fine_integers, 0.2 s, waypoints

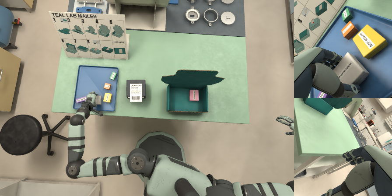R 514 -503 994, 10 14 -98, 57 80 17, 81, tips 12 -10 103, 18 88 105, 3 90 106, -11 90 102. L 280 596 879, 1 0 -100, -94 -34 -1, 55, tips 13 -9 105, 18 -79 107, 3 -74 105, -10 -75 102. Base. Camera 224 238 1964, 17 5 -98, 35 -94 1
51385,-50261,99392,9407,29324,2574,8060,1235,-1043,10288,1756,8801,10461,340,8997,10550,-1074,8996,10241,27951,59600,87918,-25621,18040,-44,5471,1328,-911,10458,1753,-7878,10691,300,-7405,10524,-1046,-7496,10226,0,0,0

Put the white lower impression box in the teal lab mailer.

51380,-50273,99391,9406,29322,2575,8060,1235,-1030,10293,1764,8897,10425,298,8995,10542,-1071,8998,10242,27949,59572,88619,-25621,18039,-41,3949,1226,-1787,10376,1756,-7801,10683,367,-6600,10434,-1043,-7314,10223,2,-4,-2
